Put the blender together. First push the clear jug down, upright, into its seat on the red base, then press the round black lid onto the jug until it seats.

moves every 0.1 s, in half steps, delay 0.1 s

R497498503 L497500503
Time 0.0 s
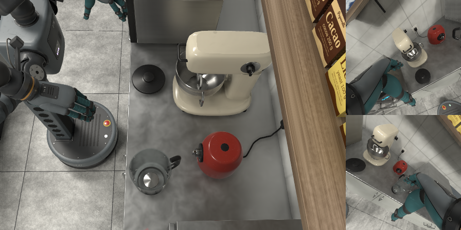C566 R440687335500600500600500502096t515488623i521606624m504606625r487607622l472604602e378690319 L456689416500600500400500497096t515512623i521394624m504394625r487393622l472396602e425664480

R497494503 L497494503
R497482503e502484499 L497482503e501484497
R497468503e501470497 L496468501e501466497
R496454501e500458500 L496456501e501458497
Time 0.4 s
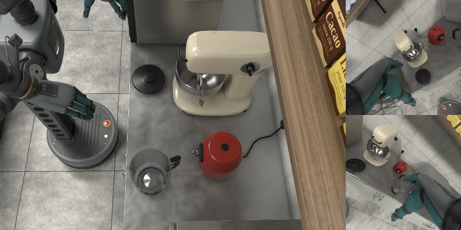C566 R440683335500600500600500502096t515488623i521606624m504606625r487607622l472604602e378686319 L456685416500600500400500497096t515512623i521394624m504394625r487393622l472396602e425660480

R496446501e499448504 L497446503e498456494
R497452503e501452502 L497452503e499458496
R499458504e502458499 L497458503e501460497
R499458503e502460499 L499460503e501460497
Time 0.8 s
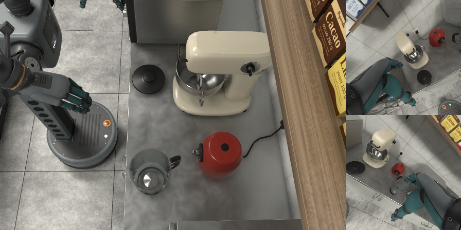C566 R440673335500600500600500502096t515488623i521606624m504606625r487607622l472604602e378676320 L456675417500600500400500497096t515512623i521394624m504394625r487393622l472396602e425650479

R497458503e502462499 L499460503e501460497
R497462503e501464497 L497462503e501460497
R496464501e501464497 L497462503e502460499
R496470501e502472493 L497470503e504462501
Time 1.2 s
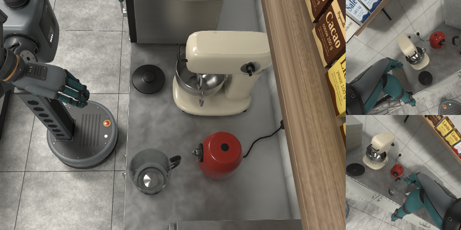C566 R440664335500600500600500502096t515488623i521606624m504606625r487607622l472604602e378667320 L456666416500600500400500497096t515512623i521394624m504394625r487393622l472396602e425641479

R497484503e504486492 L497486503e504478501
hold
hold
hold
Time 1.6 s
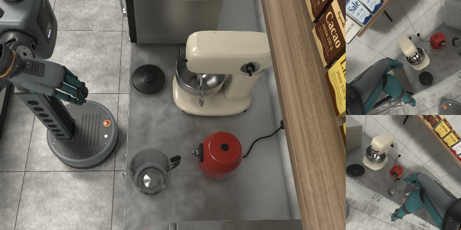C566 R440662335500600500600500502096t515488623i521606624m504606625r487607622l472604602e378666319 L456664417500600500400500497096t515512623i521394624m504394625r487393622l472396602e425639480

hold
R506510500499506496500t500504501i500496501m500496500r500496500l500497502e495506498
R520526497497512492500t500510501i500490501m500490500r500490500l500493504e490516495
R531542493494518489500t500510501i500488501m500488500r500488500l500491504e497532486
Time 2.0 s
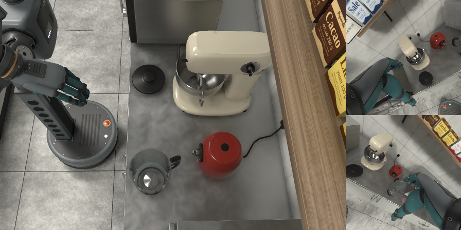C566 R441664334502600499600498499096t515490624i521603625m504604625r488604622l472603603e377666319 L456664417500600500400500497096t515512623i521394624m504394625r487393622l472396602e425639480

R541552490493522486500t500512500i500488500m500488500r500488500l501491504e510544480
R547560490493526481500t500512500i500489500m500488500r500488500l501492503
R552564490493528481500t500512500i500489500m500488500r500488500l500491502
R552564492491528482500t500513500i500489500m500488500r500488500l500487501
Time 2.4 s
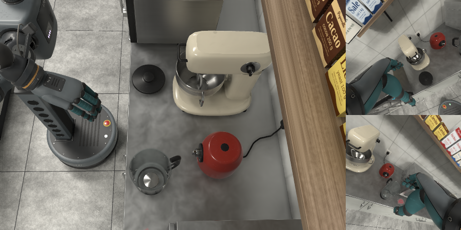C566 R453678331514599492597485479063t515508624i521585626m504586625r488586622l473589609e381679314 L456664416500600500400500497096t515512623i521394624m504394625r487393622l472396602e425639480

R552566492491528482500t500512500i500489500m500488500r500488500l500487500e514538491
R552566492491528480500t500510500i500494500m500490500r500494500l500490500
R552564490491530482500t500502500i500494500m500495500r500495500
R551566488491530482500t500502500m500497500r500497500
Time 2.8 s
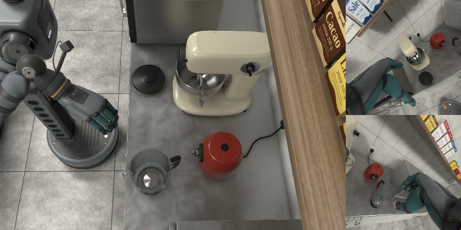C566 R464691328523596483589472463040t515519624i521575626m504574625r488576622l472576609e382684313 L456664417500600500400500497096t515512623i521394624m504394625r487393622l472396602e425639480

R554568489491528482500r500497500
R555566489491528482500t501510498i500495499m500496499
R555566487491530482500t500501500i500499500m500499500
R553568488491530480500t499500500m500501500
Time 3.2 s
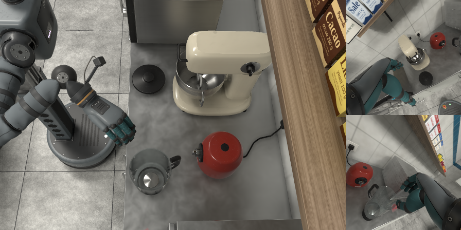C566 R479708324531590470572457446030t516525624i521570625m504570625r488573622l472575609e394691311 L456664417500600500400500497096t515512623i521394624m504394625r487393622l472396602e425639480

R551568488491530480500t499497501
R542574492492524484500i500501500m500501500
R530578496494518489500
R514570497495510493500
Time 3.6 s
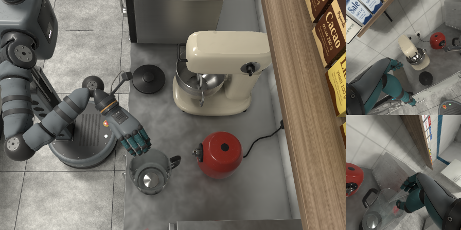C566 R489725321535584459556446436035t515522625i521571625m504572625r488572622l472575609e406706314 L456664417500600500400500497096t515512623i521394624m504394625r487393622l472396602e425639480

R502554499
R498528501
hold
hold
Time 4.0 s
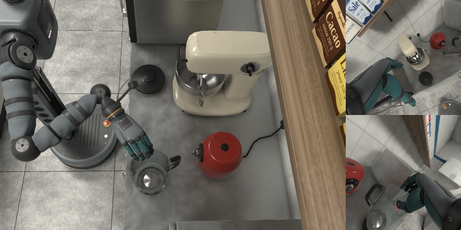C566 R490732321536583458554445436035t515522625i521572625m504572625r488572622l472575609e407708314 L456664416500600500400500497096t515512623i521394624m504394625r487393622l472396602e425639480

R496498501
hold
R499500503
R501516504
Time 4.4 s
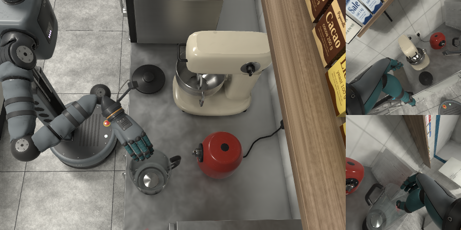C566 R490732321536584458554445436035t515522625i521572625m504572625r488572622l472575609e407709314 L456664417500600500400500497096t515512623i521394624m504394625r487393622l472396602e425639480

R501532504
R499544504503500501500
R498548505e501512504
R495550504e504512505
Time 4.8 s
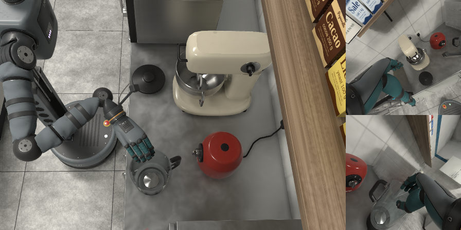C566 R490740321535584459554446436035t515522625i521572625m504572625r488572622l472575609e407711315 L456664417500600500400500497096t515512623i521394624m504394625r487393622l472396602e425639480

R495546504
R494538506
R494530508
R496516506
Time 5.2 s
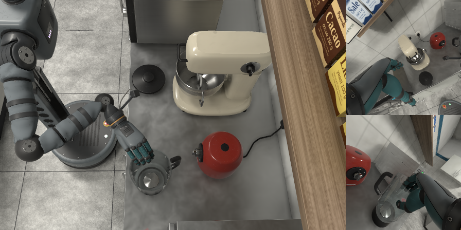C566 R490750322535584459554446436035t515522625i521572625m504572625r488572622l472575609e407714316 L456664416500600500400500497096t515512623i521394624m504394625r487393622l472396602e425639480

hold
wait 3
R495496504
hold
hold
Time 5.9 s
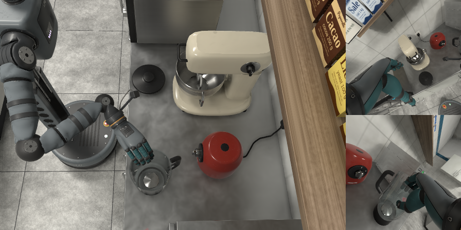C566 R489751323535584459554446436035t515522625i521572625m504572625r488572622l472575609e407715316 L456664417500600500400500497096t515512623i521394624m504394625r487393622l472396602e425639480

hold
Rt500506500i500495500m500495500r500495500l500495500
hold
Rt500506500i500495500m500495500r500495500l500495500
Rt500505500i500494500m500495500r500495500l500495500
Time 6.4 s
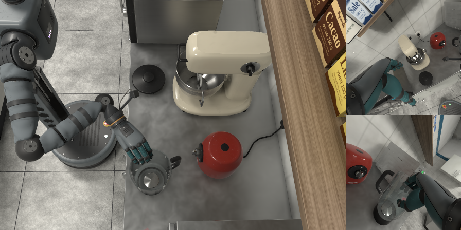C566 R489751323535584459554446436026t515527625i521567625m504568625r488568622l472570609e407714316 L456664417500600500400500497096t515512623i521394624m504394625r487393622l472396602e425639480

Rt500505500i500495500m500495500r500495500l500495500
Rt500504500i500494500m500495500r500495500l500495500
Rt500505500i500494500m500495500r500495500l500495500
Rt500505500i500494500m500495500r500495500l500495500
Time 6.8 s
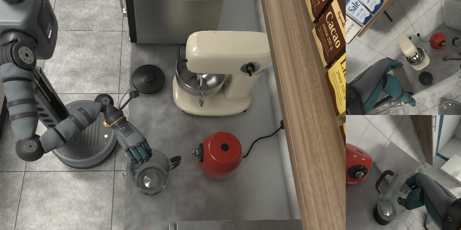C566 R489751323535584459554446436013t515532625i521560626m504561625r488561622l472564609e407714316 L456664417500600500400500497096t515512623i521394624m504394625r487393622l472396602e425639480

Rt500500499i500500499m500495500r500495500l500495500
Rt500500499m500495500r500494500l500495500
Rm500495500r500494500l501500500
Ri500501500m500495500r500494500
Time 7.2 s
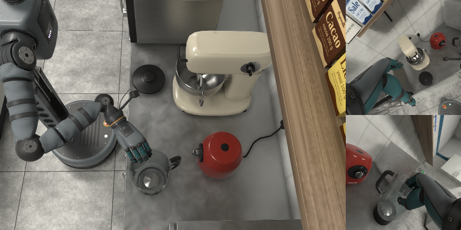C566 R489751323535584459554446436010t515532624i521560625m504555625r488554622l472559609e407714316 L456664417500600500400500497096t515512623i521394624m504394625r487393622l472396602e425639480

Rt500505499i500499500m500499499r500499500l501499500
Rt501517495i500493498m500498498l500499500
Rt503526490i499487496m500496497
Rt502521492i499491497m500497498l500498499
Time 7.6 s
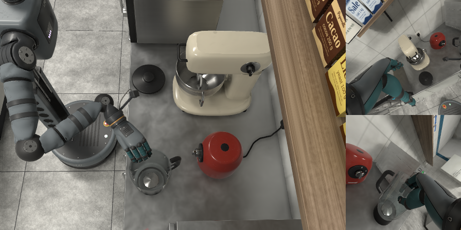C566 R489751323535584459555446436004t515535624i521558624m504552624r488553622l473560610e407714316 L456664417500600500400500497096t515512623i521394624m504394625r487393622l472396602e425639480

R498496501t501517493i500494498l500497499
hold
Rt501518493i500494498
Rt501517493i500495498
Rt501519493i500493498m500497500r500498500
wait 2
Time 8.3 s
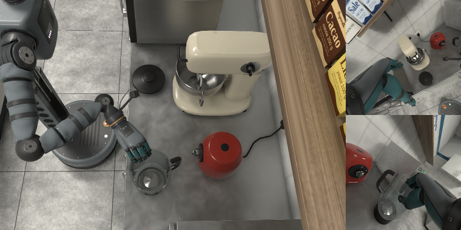C566 R489751323534585460555447435001t516537623i521556624m504549624r487552622l473559609e407714316 L456664416500600500400500497096t515512623i521394624m504394625r487393622l472396602e425639480

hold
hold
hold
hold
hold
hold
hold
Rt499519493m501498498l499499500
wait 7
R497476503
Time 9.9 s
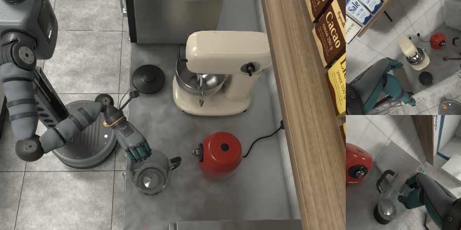C566 R489751323534585460555447435001t516537624i521556624m505550623r488551622l473559609e407714316 L456664416500600500400500497096t515512623i521394624m504394625r487393622l472396602e425639480

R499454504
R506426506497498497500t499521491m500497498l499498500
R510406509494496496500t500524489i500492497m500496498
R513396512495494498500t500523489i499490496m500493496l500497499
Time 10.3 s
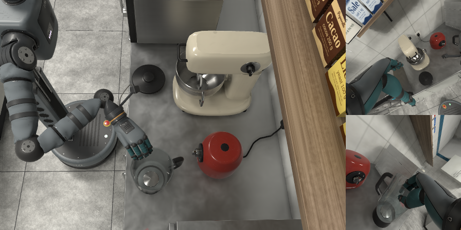C566 R491738323535585460556447436001t516537623i521557624m505550623r488551622l473559609e408711315 L456664416500600500400500497096t515512623i521394624m504394625r487393622l472396602e425639480

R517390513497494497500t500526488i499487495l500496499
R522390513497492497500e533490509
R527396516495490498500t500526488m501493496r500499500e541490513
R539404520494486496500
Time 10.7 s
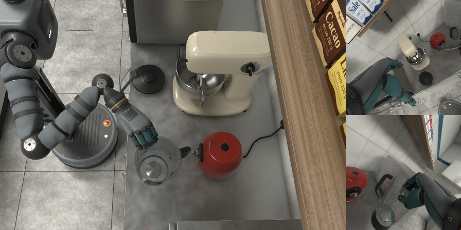C566 R496716326537584461559446440000t516538623i520556624m504549623r488551622l473558609e415709317 L456664416500600500400500497096t515512623i521394624m504394625r487393622l472396602e425638480

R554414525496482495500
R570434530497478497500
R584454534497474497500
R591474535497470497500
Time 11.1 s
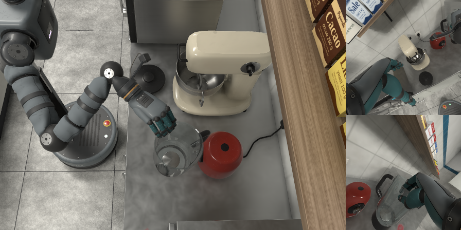C566 R512702331543584468568446450000t517538623i520556624m505549623r488550622l473557609e428709323 L456664417500600500400500497096t515512623i521394624m504394625r487393622l472396602e425639480

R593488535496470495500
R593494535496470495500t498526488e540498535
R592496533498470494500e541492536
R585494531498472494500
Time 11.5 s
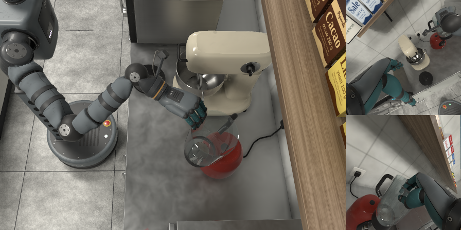C566 R532702337548584476577446465000t517538623i520556624m505549623r488550622l473557609e436708329 L456664416500600500400500497096t515512623i521394624m504394625r487393622l472396602e425638480

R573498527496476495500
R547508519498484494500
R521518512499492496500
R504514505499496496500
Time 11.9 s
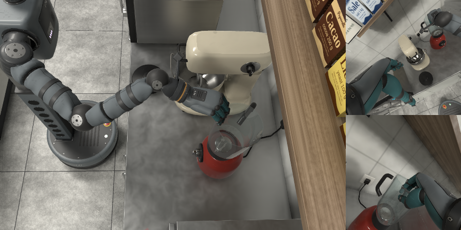C566 R546704341552584484581446476000t517538623i520556624m505549623r488550622l473557609e443706337 L456664417500600500400500497096t515512623i521394624m504394625r487393622l472396602e425638480

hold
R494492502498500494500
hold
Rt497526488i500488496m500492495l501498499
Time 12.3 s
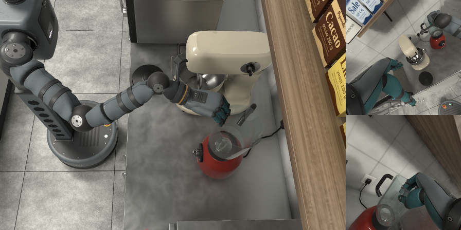C566 R547706341552584484581445477000t516538623i520556624m505549623r488550622l473557609e443707337 L456664416500600500400500497096t515512623i521394624m504394625r487393622l472396602e424638480

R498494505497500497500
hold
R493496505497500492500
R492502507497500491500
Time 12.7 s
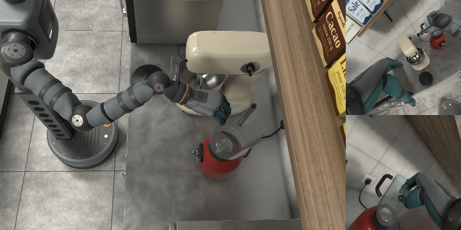C566 R547706341553583484580445478000t516538623i521556624m507549623r488550622l474558609e443707337 L456664417500600500400500497096t515512623i521394624m504394625r487393622l472396602e425638480

R491506510496500489500
R491508510496500489500
R493508509496500489500i500489496m498491495l500499500
R494510506
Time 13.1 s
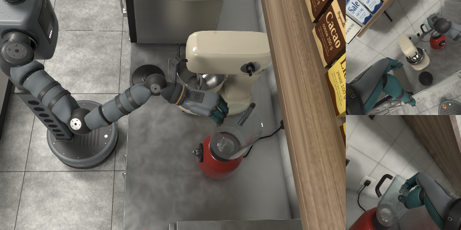C566 R547708343558580483577440478000t516538623i521556624m506549623r488550622l474558609e441711336 L456664416500600500400500497096t515512623i521394624m504394625r487393622l472396602e425638480

R495508504497500499500
R497506503499500504500m502494496
R497508503500500506500
R499512503500500506500
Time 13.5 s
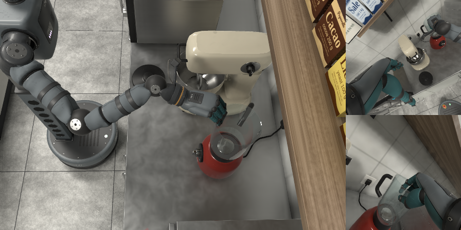C566 R546710343557580483578441478000t516538623i522556625m503549623r487550622l474559609e441712336 L456664417500600500400500497096t515512623i521394624m504394625r487393622l472396602e425638480

R503516501500500506500
R504522501500500506500
Rt497524489m501492495
R502522499
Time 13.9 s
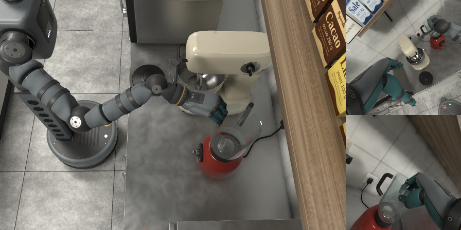C566 R546711343554582484579443478000t516539623i522556625m503549623r488550622l474558609e442711337 L455664417500600500400500497096t515512623i521394624m504394625r487393622l472396602e425638480

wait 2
R502522499
R502518499
R500512500497500499500
R496506501496500495500
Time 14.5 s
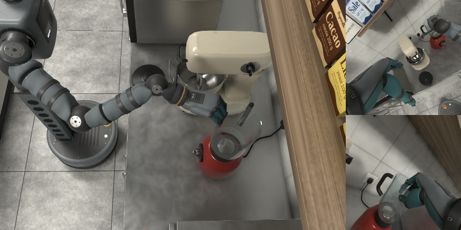C566 R547711343554583484580444478000t516539623i522556625m502549623r487550622l474558609e442711337 L456664417500600500400500497096t515512623i521394624m504394625r487393622l472396602e425639479

R494498500497500491500
R494490500497500491500
R494484500499502492500t496524489m503491495l499498499
R492478503501500491500
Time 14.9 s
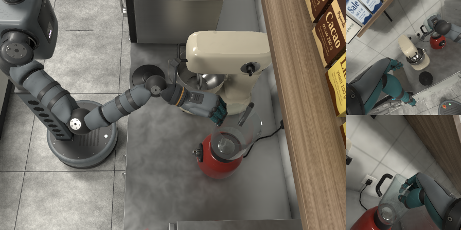C566 R547711343557580483577440479000t516539623i522556625m502549623r487550622l474559609e441712336 L456665416500600500400500497096t515512623i521394624m504394625r487393622l472396602e425639479

R491474505502500493500
R491480505502500493500
R493486505502500495500
R496492501
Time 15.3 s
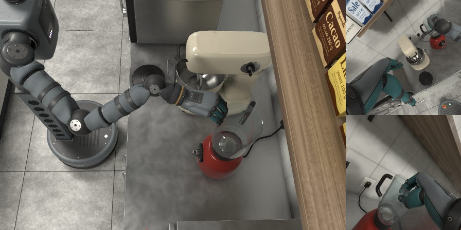C566 R546708343560579485575439477000t516538623i522556625m506549623r488550622l473558609e440712335 L456664417500600500400500497096t515512623i521394624m504394625r487393622l472396602e424638480

hold
hold
hold
hold
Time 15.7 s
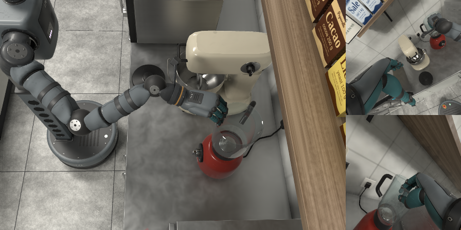C566 R547708343559579486576439476000t516538623i522556625m506549623r488550622l473558609e440712335 L456664416500600500400500497096t515512623i521394624m504394625r487393622l472396602e425638480

hold
R494492502499500496500
R492492503
hold
R495494504
hold
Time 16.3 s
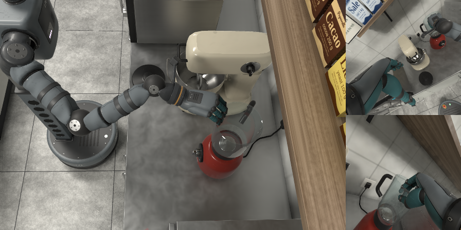C566 R546708343560579486575439476000t516538623i522556625m506549623r488550622l473558609e440712335 L456664416500600500400500497096t515512623i521394624m504394625r487393622l472396602e425638480

hold
R494498502501500497500
R494502500
R493504498501500497500
R496504499499500498500
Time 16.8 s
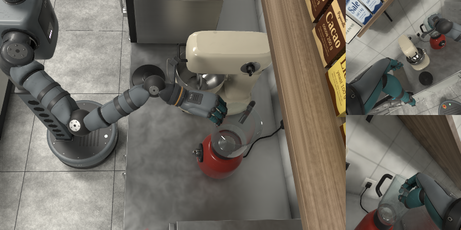C566 R546709343559580487576440475000t516538623i522556625m506549623r488550622l473558609e440713335 L456664417500600500400500497096t515512623i521394624m504394625r487393622l472396602e425638480

R496506501501500502500e504492501
R497508503501500504500e508492504
R496504501501500504500m499490493l500499500
R499510503502500506500
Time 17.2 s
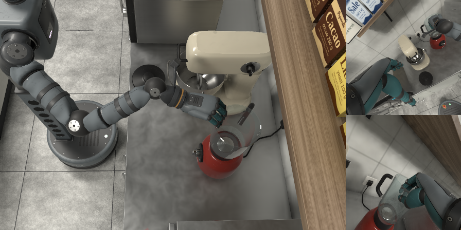C566 R546711342557582489577443474000t516539623i522556625m506549623r488550622l473558609e440712335 L456664417500600500400500497096t515512623i521394624m504394625r487393622l472396602e425638480

R500514500501500504500
R500516500501500504500
R500518500
L500500500
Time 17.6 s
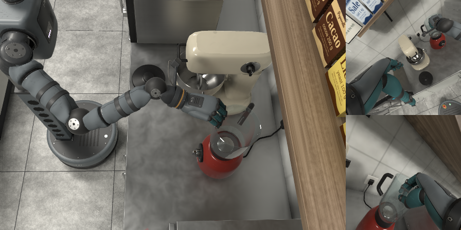C566 R546711342555583491579445473000t516539623i522556625m506550623r488550622l474558609e441711335 L455664417500600500400500497096t515512623i521394624m504394625r487393622l472396602e425638480

hold
hold
R501518502502500506500t497517493i499491497m499490494
R501516502t499506498i500497499m499497498l500499500
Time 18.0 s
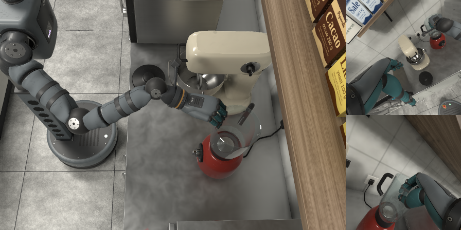C566 R546711342555583491579445473000t516539623i522556625m506550623r488550622l474558609e441711336 L456664416500600500400500497096t515512623i521394624m504394625r487393622l472396602e425639479

R501512502t500499500i500501500m499500500l500501500
R499510504t499499500i500502500m499501500r500502500l500502500
R499508503t499498500i500502500m500502500r500503500l500503500
R499504503t499498500i500502500m501502500r500503500l500503500
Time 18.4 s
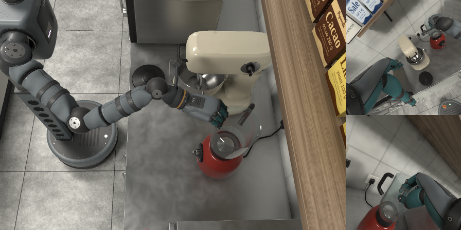C566 R546711342553584492580447472002t517537623i522558625m507551624r488551622l474560609e441710336 L456664416500600500400500497096t515512623i521394624m504394625r487393622l472396602e425639479

Rt499494500i500506500m501508500r500503499l500503500 L495498504
R496496501t498487501i500511501m499512501r500512500l499509500
R496480501t498483500i500512500m499515501r500518500l500510501
R499460503t499490500i499507500m498513501r500515500l499510500
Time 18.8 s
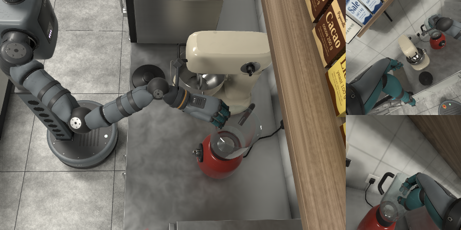C566 R547711342553585492580447472021t516528624i522566625m507561624r487560622l473567609e442710336 L456664416500600500400500497096t515512623i521394624m504394625r487393622l472396602e425638480

R499440503t500497500i499503500m498508501r500509500
R499430503
R499434503t500501501
R499448503
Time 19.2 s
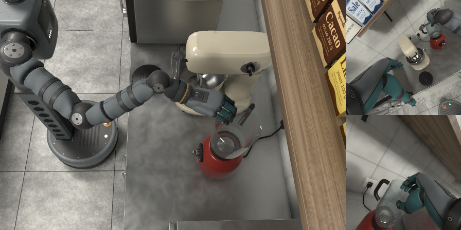C566 R547700342553585492580447472035t515522624i521571625m505571625r487572622l472574609e444704338 L456664416500600500400500497096t515512623i521394624m504394625r487393622l472396602e425638480

R499470503
R497490503
hold
hold
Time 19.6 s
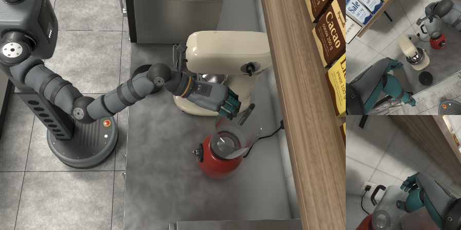C566 R548693342553585492580447472034t515522625i521572625m504571625r487572622l472574609e446700340 L456664416500600500400500497096t515512623i521394624m504394625r487393622l472396602e425638480

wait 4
R496500501t500499500i500502500
Rt500492501i499510502m500492496r500495498l500499500
R497498503t500480501i497520501m501476477r501481486l503485496
Rt500475500i495527499m501475462r502470467l506468480
